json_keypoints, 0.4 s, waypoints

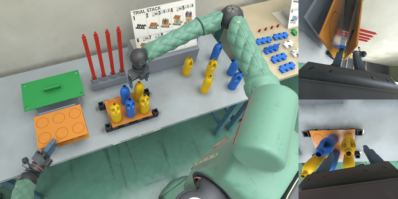R 703 -130 933, 0 0 -100, -22 -97 0, 90. L 764 407 862, 34 -94 0, 0 0 100, 30. Base. Camera 149 414 1997, 34 -40 -85, -71 -70 4
{"right": {"points": [703.2, -129.6, 1052.9, 715.2, -76.5, 932.6, 690.6, -183.7, 933.1]}, "left": {"points": [722.4, 520.2, 862.2, 763.7, 407.4, 887.1, 763.7, 407.5, 837.0]}, "base": [0.0, 0.0, 0.000]}

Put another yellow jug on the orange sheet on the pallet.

{"right": {"points": [703.5, -129.4, 1065.7, 715.6, -76.2, 945.5, 691.1, -183.5, 945.9]}, "left": {"points": [722.4, 520.3, 862.3, 763.6, 407.6, 887.1, 763.6, 407.7, 837.0]}}
